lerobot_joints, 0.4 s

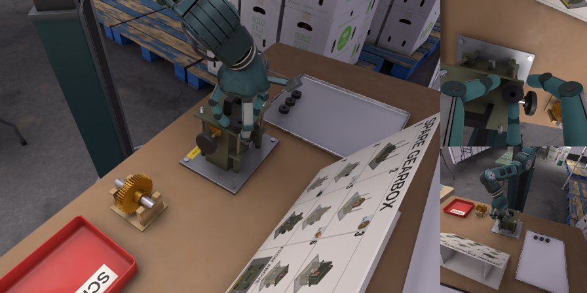R joints 76 34 57 39 -99 80, 256 -432 162, 0 0 -100, -88 -47 0, 45, tips 0 -31 152, 27 16 152, -27 15 152. Torso joints 817. Base. Camera 120 -893 571, 14 69 -70, 98 -19 1
{"j1.pos": 76.2, "j2.pos": 33.5, "j3.pos": 56.9, "j4.pos": 39.1, "j5.pos": -99.4, "j6.pos": 79.6, "grip.pos": 31, "thumb_x.pos": 0.0, "thumb_y.pos": -31.1, "thumb_z.pos": 152.0, "index_x.pos": 27.0, "index_y.pos": 15.6, "index_z.pos": 152.1, "middle_x.pos": -26.5, "middle_y.pos": 15.3, "middle_z.pos": 152.0, "t1.pos": 816.8, "forward.pos": 0.0, "left.pos": 0.0, "turn_left.pos": 0.0}

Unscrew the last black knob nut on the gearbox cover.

{"j1.pos": 76.4, "j2.pos": 26.1, "j3.pos": 69.9, "j4.pos": 38.9, "j5.pos": -86.7, "j6.pos": 103.6, "grip.pos": 31, "thumb_x.pos": 0.0, "thumb_y.pos": -30.3, "thumb_z.pos": 152.1, "index_x.pos": 27.4, "index_y.pos": 15.8, "index_z.pos": 152.0, "middle_x.pos": -26.4, "middle_y.pos": 15.8, "middle_z.pos": 152.0, "t1.pos": 816.8, "forward.pos": 0.2, "left.pos": 0.0, "turn_left.pos": 0.0}
